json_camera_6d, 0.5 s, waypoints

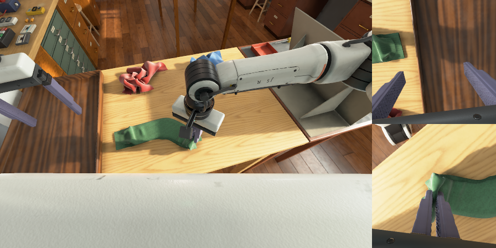R 30 47 495, 0 50 87, -87 -43 25, 7. L -375 -25 404, 0 50 87, -94 29 -17, 110. Base. Head 0 60. Camera 506, 0 -50 -87
{"right": {"position": [0.030, 0.047, 0.495], "rotation": [-0.493, 0.754, -0.434, -0.870, -0.428, 0.245], "gripper": 0.007}, "left": {"position": [-0.375, -0.025, 0.404], "rotation": [0.335, 0.817, -0.469, -0.942, 0.291, -0.165], "gripper": 0.110}, "base": [0.000, 0.000, 0.000], "head": [0.001, 1.046]}

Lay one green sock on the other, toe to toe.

{"right": {"position": [-0.051, 0.006, 0.439], "rotation": [-0.207, 0.845, -0.493, -0.978, -0.195, 0.075], "gripper": 0.008}, "left": {"position": [-0.375, -0.025, 0.404], "rotation": [0.335, 0.817, -0.469, -0.942, 0.292, -0.165], "gripper": 0.110}, "base": [0.000, 0.000, 0.000], "head": [0.001, 1.046]}
